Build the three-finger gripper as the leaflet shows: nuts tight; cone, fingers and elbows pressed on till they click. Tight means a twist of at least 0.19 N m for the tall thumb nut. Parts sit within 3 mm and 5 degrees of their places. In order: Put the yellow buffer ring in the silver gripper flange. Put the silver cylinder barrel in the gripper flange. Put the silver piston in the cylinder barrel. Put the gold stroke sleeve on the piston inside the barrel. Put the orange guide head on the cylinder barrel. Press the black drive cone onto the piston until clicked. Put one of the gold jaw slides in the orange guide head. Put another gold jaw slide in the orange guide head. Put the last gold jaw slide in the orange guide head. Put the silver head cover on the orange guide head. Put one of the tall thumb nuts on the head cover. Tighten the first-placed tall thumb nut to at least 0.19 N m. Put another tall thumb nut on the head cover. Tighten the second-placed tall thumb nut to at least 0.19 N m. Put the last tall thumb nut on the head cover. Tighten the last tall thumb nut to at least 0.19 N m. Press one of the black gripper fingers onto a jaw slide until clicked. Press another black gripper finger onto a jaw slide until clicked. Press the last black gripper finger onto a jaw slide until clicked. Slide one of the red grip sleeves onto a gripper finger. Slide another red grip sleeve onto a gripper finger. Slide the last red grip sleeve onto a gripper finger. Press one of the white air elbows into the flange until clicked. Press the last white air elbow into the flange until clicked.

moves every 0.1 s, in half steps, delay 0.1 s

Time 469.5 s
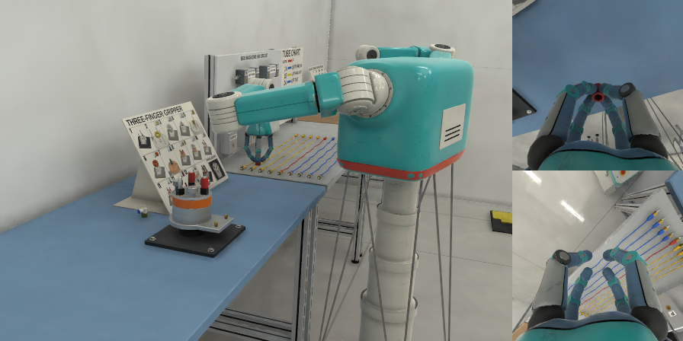C515 R600579745500600500409500541027t500480623i520500623m500520623r480500623e671528759 L501603653499600500495500600011t500512622i511500623m500488623r487500623e483556584

L444458399500486500500
L443460398497486500500
L441464397497488500500i480501487m500519488r521501487
L443468395500488500500
L443470395500486500500
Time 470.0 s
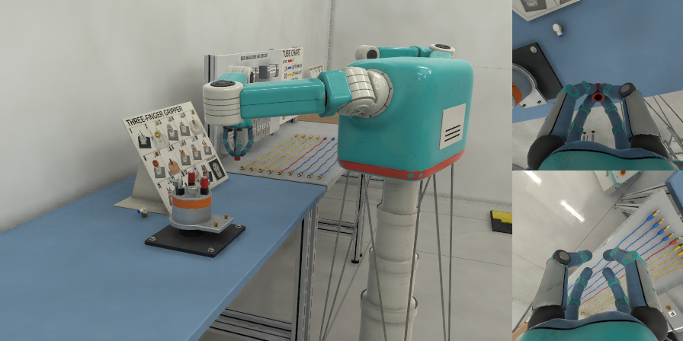C515 R600579745500600500409500541027t500480623i520500623m500520623r480500623e671528759 L484591623499600500482500598011t500512622i511500623m500488623r487500623e486543548

L443474395500486500500
L441476394498486499500
L441480394498488499500
L441484394500488500500
L441490394500486500500
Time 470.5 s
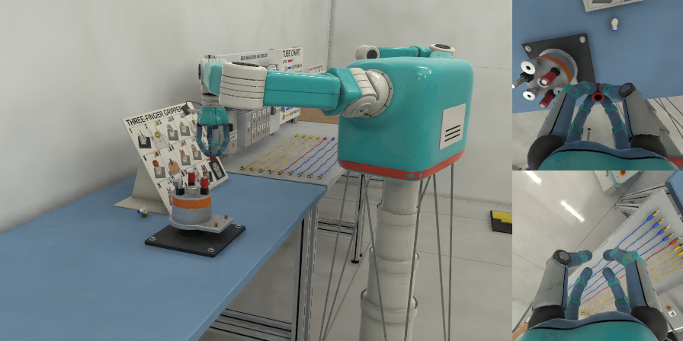C515 R601579745500600500409500541027t500480623i520500623m500520623r480500623e671528759 L470586597500600500471500596011t500512622i511500623m500488623r487500623e496532530

L443494395500486500500
L449502406499488502500
L457506421499490502500
L469506444500492500500
L482504466
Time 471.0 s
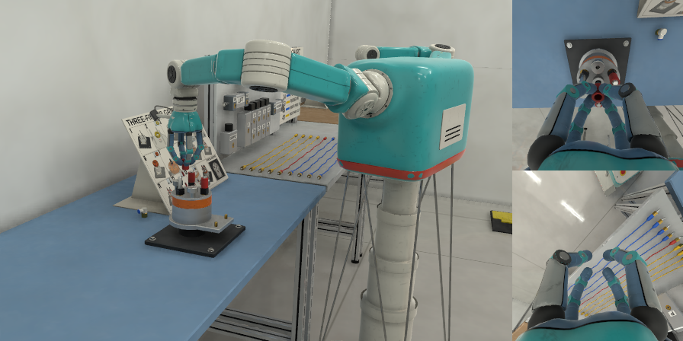C515 R601579745500600501409500541027t500480623i520500623m500520623r480500623e671528759 L456586571499600500460500592011t500512622i511500623m500488623r487500623e506522520

L492502485i479501487m500519489r520501487
Li479501487r520501487
Li479501487r520501487
Li479501487r520501487
L503496500i479501487r520501488
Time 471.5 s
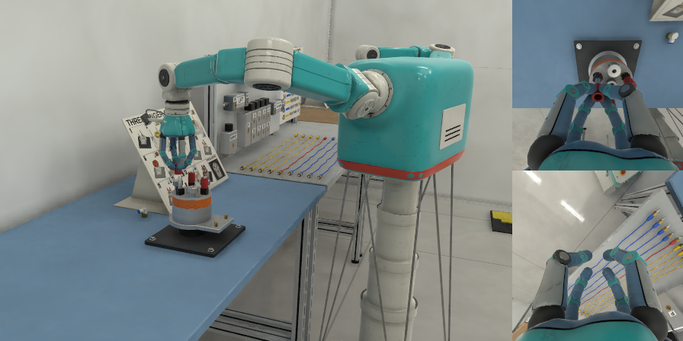C515 R601579745500600501409500541027t500480623i520500623m500520623r480500623e671528759 L454587566499600500459500591011t500512622i511500623m500488623r487500622e507522519

L505500497i479501487r520501488
L510504495500498497500i479501487r520501488
L508506497i479502487r520502488
L504506498i479502487r520502488
L501508498i479502487r520502488
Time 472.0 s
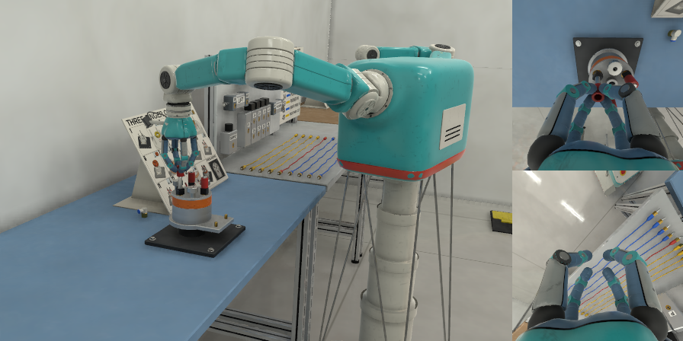C515 R601579745500600501409500541027t500480623i520500623m500520623r480500623e671528759 L455588566500600500458500591011t500512622i511500623m500488623r487500622e508521519

L501508498i479502487r520502488
Li479502487r520502488
Li479502487r520502488
Li479502487r520502488
Li479502487r520502488
L500498500i479502487r520502488
L500506500i479502487r520502488
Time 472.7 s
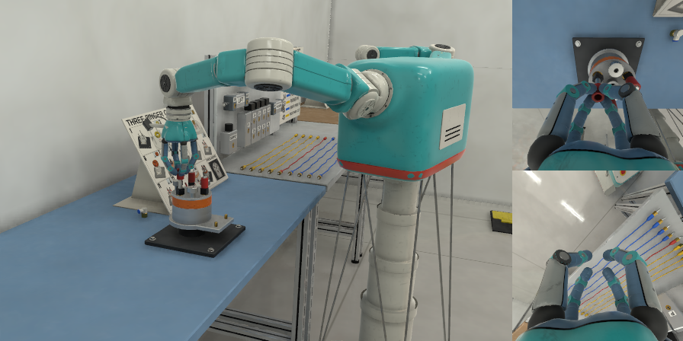C515 R601579745500600501409500541027t500480623i520500623m500520623r480500623e671528759 L455590566500600500458500591011t500512622i511500623m500488623r487500622e507522519

L501516498i479502487r520502488
L503522500i479502487r520502488
L502522501i479502487r520502488
L503516500i479502487r520502488
L501510498i479502487r520502488
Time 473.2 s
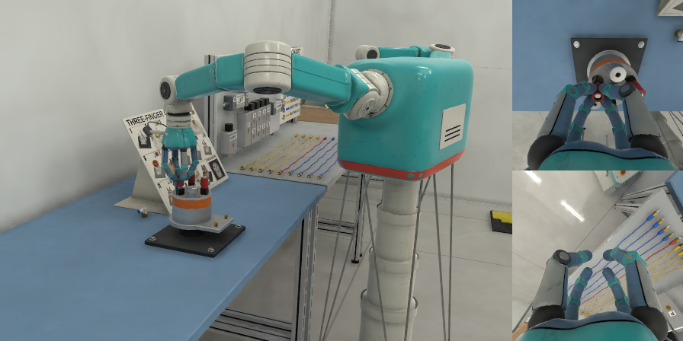C515 R601579745500600501409500541027t500480623i520500623m500520623r480500623e671528759 L455595566500600500458501591011t500512622i511500623m500488623r487500622e506524519

L501504498i479502487r520502488
Li479502487r520502488
Li479502487r520502488
Li479502487r520502488
Lt500490494i484502491m500515492r516502491
Lt500496499i494501498m500505498r506501498
Lt500501500i501500500m500499500r499500500
Lt500502500i502500500m500498500r498500500
Lt500503500i503500500m500497500r497500500
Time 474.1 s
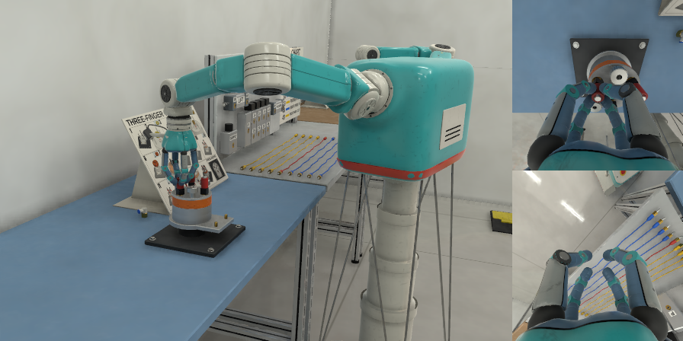C515 R601579745500600501409500541027t500480623i520500623m500520623r480500623e671528759 L455596566500600500458500591014t500514623i513500624m500486623r485500623e506524519

Lt500504500i504500500m500496500r496500500
Lt500506500i508500499m500494500r494500500
Lr496500500
L500496500r497500500
Li502500500m500498500
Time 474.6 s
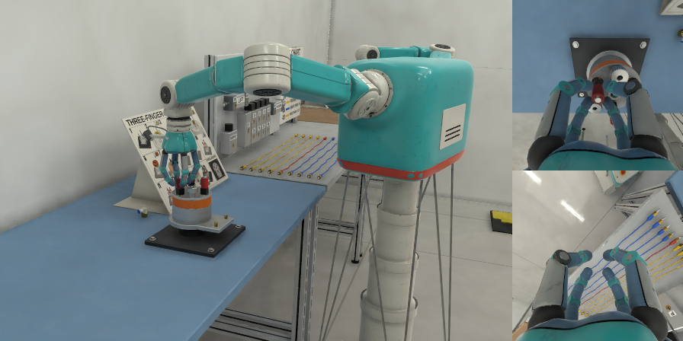C515 R601579745500600501409500541027t500480623i520500623m500520623r480500623e671528759 L455596566500600500458501591027t500520623i520500623m500480623r480500623e506524519

hold
L500488500
L501478498
L501466498
L500460500
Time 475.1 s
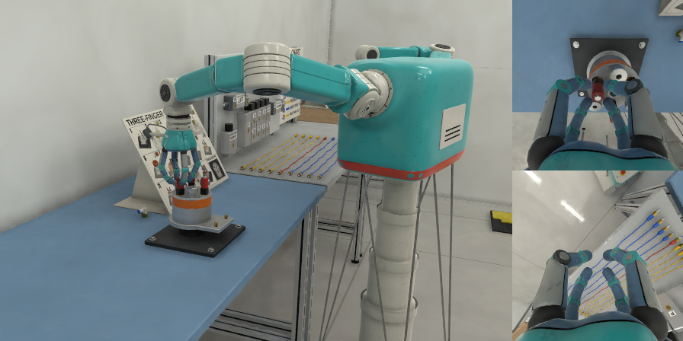C515 R601579745500600501409500541027t500480623i520500623m500520623r480500623e671528759 L455594566500600500458500591028t500521623i521500623m500479623r479500623e507524519

L500466500
L500476500
L501486498
hold
hold
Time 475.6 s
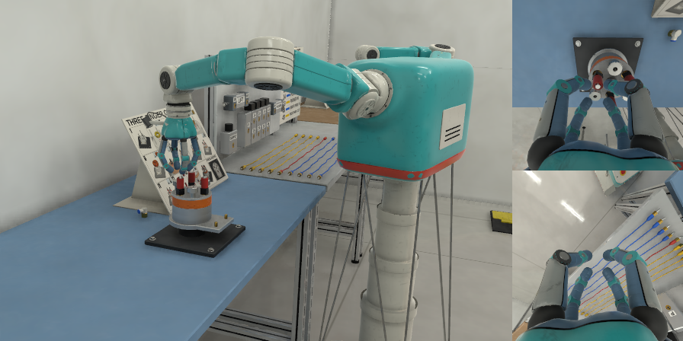C515 R601579745500600501409500541027t500480623i520500623m500520623r480500623e671528759 L455588566500600500458500591028t500521623i521500623m500479623r479500623e508521519

hold
L502496513502500501500t500506500i506500500m500494500r494500500
L505494531503500505500
L507492559504500511500
L509494584504500514500
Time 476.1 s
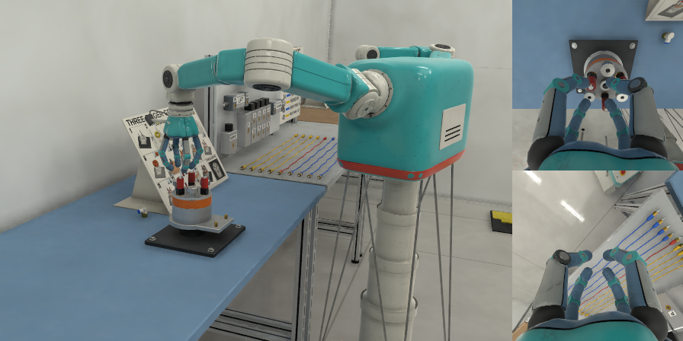C515 R601579745500600501409500541027t500480623i520500623m500520623r480500623e671528759 L456587572496600501458497591039t500526623i526500623m500474623r474500623e506523520

L511506607506500518500
L510522617507500519500
L512548611507500519500
L513572598507500517500
L511588589507500517500
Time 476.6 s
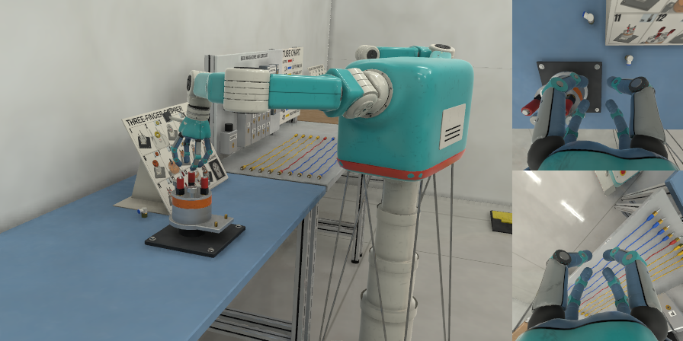C515 R601579745500600501409500541027t500480623i520500623m500520623r480500623e671528759 L457595599482598506459487590040t500527623i527500623m500473623r473500623e496536528

L510594580507500514500e471574555
L509590569505500512500
L508576558504500511500
L506554539503498508500
L504532522
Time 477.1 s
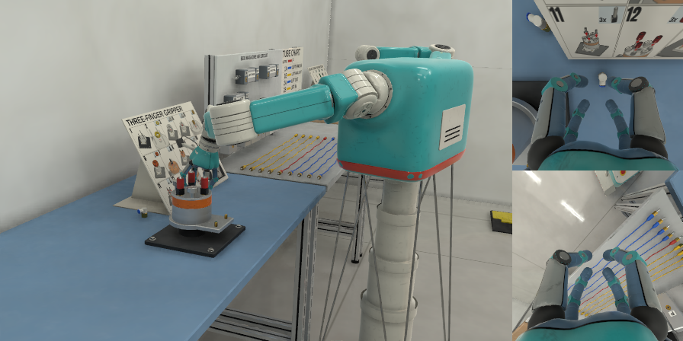C515 R600579745500600501409500541027t500480623i520500623m500520623r480500623e671528759 L459620619470595510461479589040t500527623i527500623m500473623r473500623e489557544

L502512510502500501500
hold
hold
L492504501
L485516503
